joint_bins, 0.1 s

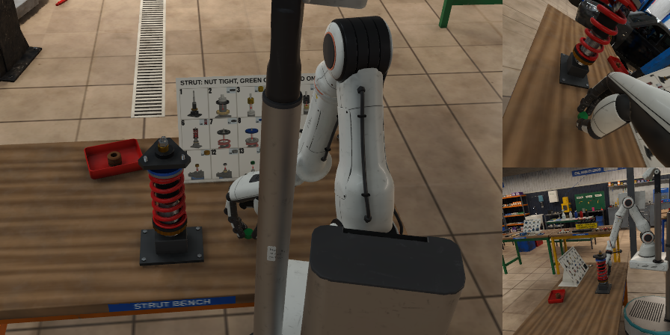R joints -20 19 141 85 37 -154, 379 255 746, -2 3 -100, 25 97 2, 15, tips 21 41 177, 34 75 178, 8 79 178, -14 59 80, -31 59 72. Torso joints 465. Base. Camera -739 114 1861, 77 9 -63, 14 -99 2

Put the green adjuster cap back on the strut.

128 113 129 105 129 154 1 128 128 128 128 128 128 128 128 128 128 128 128 128 128 128 128 128 128 128
